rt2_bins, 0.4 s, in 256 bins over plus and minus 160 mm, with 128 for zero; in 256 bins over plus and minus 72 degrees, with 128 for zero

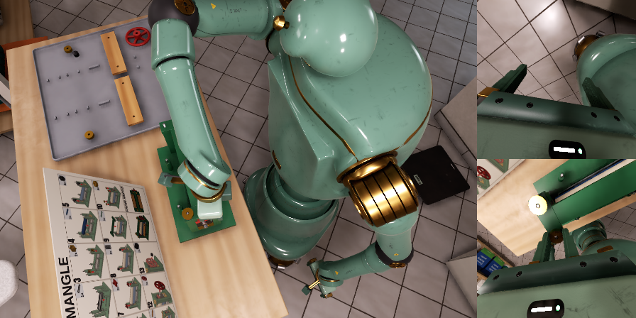R 378 108 1035, 0 0 -100, -28 -96 0, 24. L 75 344 423, 1 0 -100, 0 -100 0, 110. Base. Camera 402 331 1765, -15 -39 -91, -94 35 1

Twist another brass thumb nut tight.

0 128 128 128 128 128 128 169 128 128 128 128 128 128 0 128 128 128
